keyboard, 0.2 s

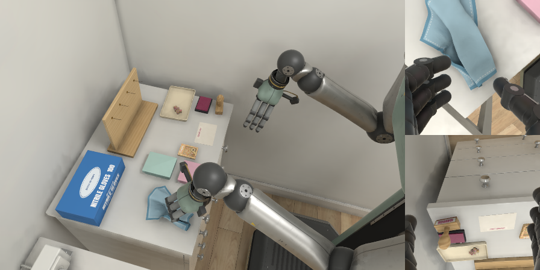R 217 788 683, -24 97 7, -26 0 -97, 126, tips 0 -75 145, 23 74 147, 0 74 147, -23 74 147. L -20 831 337, -25 96 9, 91 20 37, 48, tips 0 33 145, 23 -32 147, 0 -32 147, -23 -32 147. Camera 1714, 3 81 59, 100 -4 0

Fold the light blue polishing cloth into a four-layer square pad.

L> a3 r6 w3 i2 q8 z6 thumb 0 2 0 index 0 -1 0 middle 0 -1 0 ring 0 -1 0
